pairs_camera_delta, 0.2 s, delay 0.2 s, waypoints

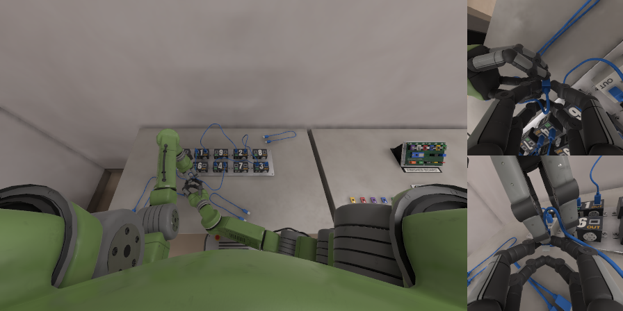R -223 146 795, -56 -48 67, 82 -24 51, 8, tips 18 -10 146, 18 14 146, -18 4 145, -18 -5 145. L -210 107 786, 19 67 72, -57 -52 64, 9, tips 19 14 146, 18 -11 146, -18 -6 148, -18 5 148. Base. Head 0 60. Camera 839, 0 -49 -87

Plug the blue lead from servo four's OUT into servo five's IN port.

R: position x=+1 y=+0 z=+0 grip=-8 thumb thumb_x=+0 thumb_y=+30 thumb_z=-19 index index_x=+0 index_y=-43 index_z=-29 middle middle_x=+0 middle_y=-37 middle_z=-29 ring ring_x=+0 ring_y=+38 ring_z=-29 | L: position x=+1 y=+0 z=-1 rotation rx=-0.4 ry=+0.5 rz=-0.3 grip=-9 thumb thumb_x=+0 thumb_y=-30 thumb_z=-18 index index_x=+0 index_y=+41 index_z=-30 middle middle_x=+0 middle_y=+46 middle_z=-38 ring ring_x=+0 ring_y=-45 ring_z=-37 | base forward=+0 left=+0 turn_left=+0.0 | head pan=-0.1 tilt=+0.0
